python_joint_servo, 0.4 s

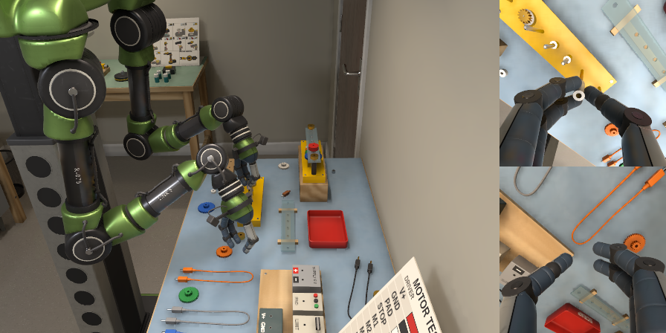R joints -24 -15 134 -36 -97 -128, 373 -163 116, 0 -1 -100, -77 64 -1, 24, tips 0 -21 146, 12 20 146, -12 20 146. L joints -15 -15 136 18 -87 149, 375 115 127, 3 7 -100, 64 -77 -3, 0, tips 0 9 145, 12 -10 147, -12 -7 146. Torso joints 596. Base. Camera 499 -1005 851, -9 85 -51, 100 7 -5
right.servo_j([-0.416, -0.255, 2.334, -0.627, -1.692, -2.234])
right.gripper.move(0.024)
right.move_thumb(0.000, -0.021, 0.146)
right.move_index(0.012, 0.020, 0.146)
right.move_middle(-0.012, 0.020, 0.146)
left.servo_j([-0.269, -0.262, 2.381, 0.315, -1.521, 2.596])
left.gripper.move(0.000)
left.move_thumb(0.000, 0.009, 0.145)
left.move_index(0.012, -0.010, 0.147)
left.move_middle(-0.012, -0.007, 0.146)
torso.move(0.596)
base.move(0.000, 0.000, 0.000)

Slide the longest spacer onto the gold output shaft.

right.move_thumb(0.000, -0.021, 0.145)
right.move_index(0.012, 0.021, 0.146)
left.servo_j([-0.271, -0.268, 2.367, 0.315, -1.501, 2.591])
left.move_thumb(0.000, 0.006, 0.144)
left.move_index(0.012, -0.005, 0.144)
left.move_middle(-0.012, -0.006, 0.146)
